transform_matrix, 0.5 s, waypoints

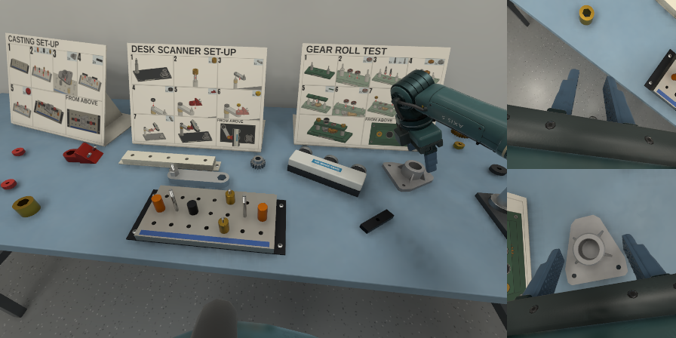R 546 -497 81, -4 -50 -87, -100 7 0, 76. L 376 420 233, 49 10 -87, 20 -98 1, 32. Base. Camera 112 -10 483, 73 -9 -67, -12 -99 0
right matrix: -0.060 -0.998 -0.035 0.546 -0.863 0.070 -0.500 -0.497 0.502 0.000 -0.865 0.081; gripper: 0.076
left matrix: 0.848 0.205 0.488 0.376 0.180 -0.979 0.097 0.420 0.498 0.005 -0.867 0.233; gripper: 0.032
base: 0.000 0.000 0.000

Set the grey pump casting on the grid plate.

right matrix: -0.049 -0.998 -0.029 0.553 -0.864 0.057 -0.500 -0.506 0.501 0.000 -0.865 0.032; gripper: 0.063
